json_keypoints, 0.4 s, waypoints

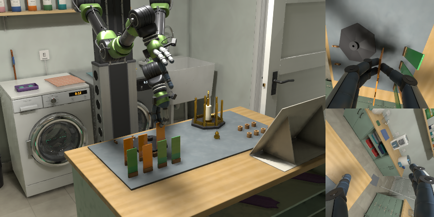R 845 -227 1293, 80 -4 -59, 53 -42 74, 126, tips 0 -75 146, 12 74 147, -12 74 147. L 623 -131 1013, -10 0 -100, 99 5 -10, 0, tips 0 8 144, 12 -7 146, -12 -8 146. Base. Camera 1845 -883 1573, -80 50 -32, 54 84 -2
{"right": {"points": [748.8, -222.3, 1364.5, 806.8, -196.4, 1239.2, 883.8, -257.2, 1347.4], "thumb": [0.0, -74.9, 145.6], "index": [11.5, 73.7, 146.7], "middle": [-11.5, 73.7, 146.7]}, "left": {"points": [634.9, -130.7, 1132.0, 633.2, -130.5, 1011.6, 613.3, -131.4, 1013.6], "thumb": [0.0, 7.6, 144.3], "index": [11.5, -7.3, 146.2], "middle": [-11.5, -7.8, 146.1]}, "base": [0.0, 0.0, 0.000]}

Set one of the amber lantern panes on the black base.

{"right": {"points": [748.6, -220.8, 1364.8, 806.6, -195.3, 1239.4, 883.6, -255.8, 1347.8], "index": [11.5, 73.6, 146.8], "middle": [-11.5, 73.6, 146.8]}, "left": {"points": [625.2, 47.3, 1140.7, 621.3, 47.7, 1020.4, 601.4, 44.0, 1022.7], "thumb": [0.0, -11.7, 133.6], "index": [11.5, 7.7, 138.6], "middle": [-11.5, 7.3, 138.4]}, "base": [-0.1, 0.0, 0.000]}
